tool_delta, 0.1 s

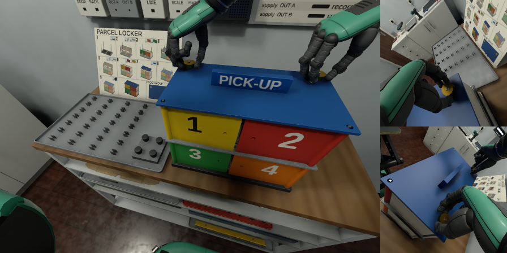R 274 189 310, 1 100 -1, -100 1 0, 22, tips 15 26 125, 24 62 126, 6 64 127, -10 40 66, -22 39 60. L -11 190 391, 0 100 0, 99 0 -17, 25, tips 15 -25 125, 24 -66 126, 6 -65 125, -10 -40 66, -21 -39 60. Base. Head 15 40. Camera 478, -3 74 67, 100 4 0

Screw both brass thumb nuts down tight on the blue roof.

R501499500500500544497t499500500i500494500m500499499r500501500l500500500 L500500500500500542498t500501500i499501499m500505500r500500500l500500500
